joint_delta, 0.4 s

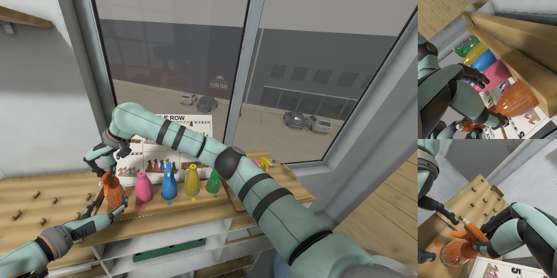R joints 92 32 -49 74 111 -88 15, 589 30 166, 0 -1 -100, 37 93 -1, 9, tips 13 21 105, 19 43 106, 3 43 105. L joints 55 55 -54 120 23 -24 -25, 543 34 95, 94 -28 -22, 28 96 0, 64, tips 13 -1 104, 18 -78 105, 3 -78 105. Torso joints 185. Base. Head -31 19. Camera 182 -48 490, 72 -49 -49, -51 -85 11

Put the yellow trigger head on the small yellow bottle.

R499500500499499501498506t500496500i502502501m500505501 L500500500500500500500501t500500500i500499500m500499500 B500500500
